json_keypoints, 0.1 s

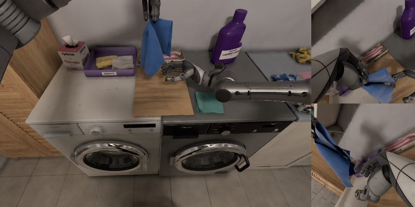R 634 -47 163, -19 97 -12, 98 19 0, 44, tips 14 20 134, 25 81 135, 7 81 135, -11 82 132. L 679 4 358, -10 0 -100, -100 0 10, 0, tips 18 -47 132, 25 -61 135, 6 -58 134, -11 -54 131. Base. Head 0 49. Camera 135 -1 548, 66 0 -76, 0 -100 0
{"right": {"points": [656.6, -163.4, 177.2, 602.1, -52.8, 162.7, 665.0, -40.3, 162.7], "thumb": [13.6, 20.5, 133.9], "index": [24.7, 80.8, 135.3], "middle": [6.8, 80.8, 135.2], "ring": [-11.2, 81.7, 131.6]}, "left": {"points": [691.1, 4.4, 477.3, 669.4, 3.9, 358.9, 689.3, 3.9, 356.9], "thumb": [18.1, -47.0, 132.5], "index": [25.4, -60.6, 135.5], "middle": [5.9, -58.0, 134.2], "ring": [-11.2, -54.5, 131.2]}, "base": [0.0, 0.0, 0.000], "head": [0.000, 0.851]}

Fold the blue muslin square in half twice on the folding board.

{"right": {"points": [654.4, -157.2, 178.0, 600.4, -46.4, 163.4, 662.3, -34.2, 163.5], "thumb": [13.8, 20.8, 133.9], "ring": [-11.2, 80.8, 131.6]}, "left": {"points": [691.2, 4.4, 477.4, 669.4, 3.8, 359.0, 689.3, 3.8, 357.0], "thumb": [19.1, -60.8, 126.6], "index": [23.2, -49.2, 131.1], "middle": [5.7, -54.9, 132.9], "ring": [-11.2, -55.1, 131.2]}, "base": [0.1, 0.0, 0.000]}
